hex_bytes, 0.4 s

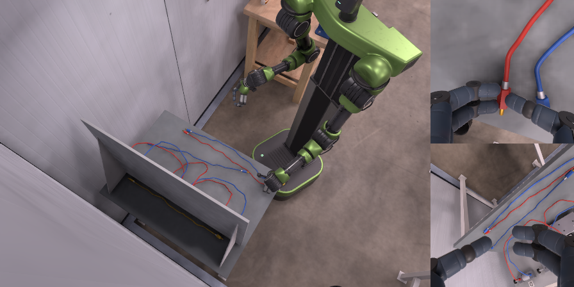R 69 1628 1011, -42 81 -41, 37 -26 -89, 24, tips 0 -21 130, 12 20 130, -12 20 131. L 251 1832 573, -11 99 -5, 35 9 93, 6, tips 0 12 128, 12 -11 130, -12 -11 129. Base. Camera 2692, -3 91 42, 100 3 0

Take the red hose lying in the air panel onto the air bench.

800800800800800800CE58008008008008008008008008007F68008157DC7E97FFFFF800800800800800800800800800800800800
